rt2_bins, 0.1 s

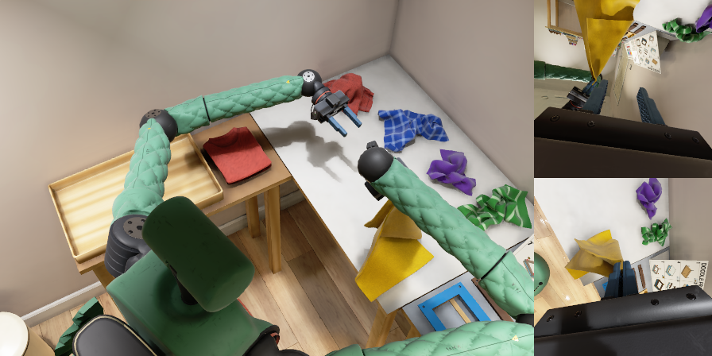R 682 -101 350, 46 -13 -88, 82 -31 48, 3. L 837 165 260, -17 -97 -17, 99 -17 0, 50. Base. Camera -148 -445 1620, 40 41 -82, 67 -74 -4

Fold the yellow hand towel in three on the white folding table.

0 131 127 144 132 130 129 255 128 128 128 128 128 128 139 128 128 128
